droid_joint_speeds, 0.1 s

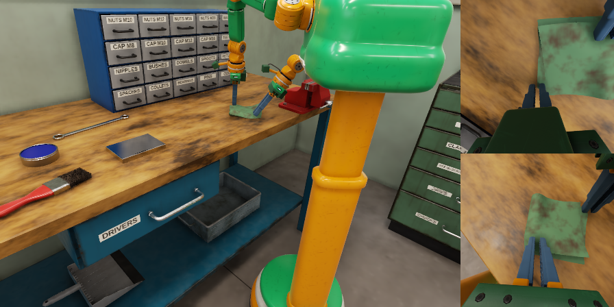R joints 62 -20 -110 72 -123 40 17, 236 231 900, 2 55 -83, 100 -3 0, 8. L joints -62 142 -4 103 102 -7 -52, 347 315 904, 18 -1 -98, -98 5 -18, 7. Torso joints 899. Camera -830 361 1293, 88 -3 -48, -1 -100 4

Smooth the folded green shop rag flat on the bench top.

[0.00, 0.00, 0.00, 0.00, 0.00, 0.00, 0.00, 0.88, -0.06, 0.05, -0.01, -0.03, -0.01, 0.06, 0.06, 0.89, 0.000]
